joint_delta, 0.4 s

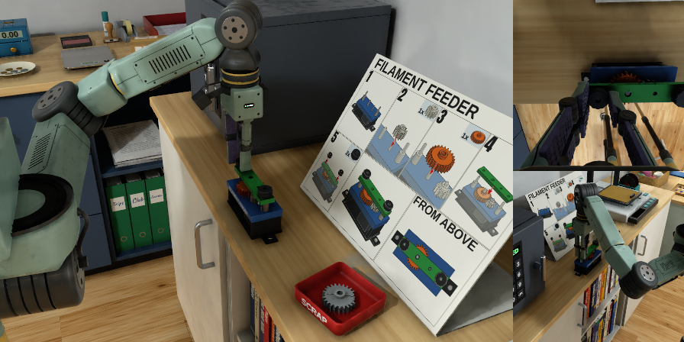R joints -86 97 59 109 72 116 149, 576 226 960, 0 1 -100, 4 -100 -1, 24. Torso joints 553. Base. Camera 340 -564 1405, 27 82 -50, 95 -32 0

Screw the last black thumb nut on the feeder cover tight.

R500500500500500500500514 B500500500
